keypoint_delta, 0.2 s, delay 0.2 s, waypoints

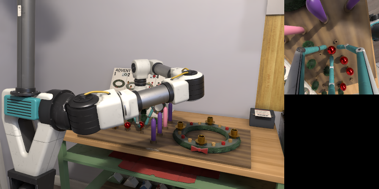R -10 470 1198, 0 100 0, -97 0 -24, 42, tips 0 -28 199, 24 14 199, -24 14 199. Base. Camera 1371, 0 25 97, 100 1 0

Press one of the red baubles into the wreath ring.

R500500500488500497512500503t500508501i493496501m506496501
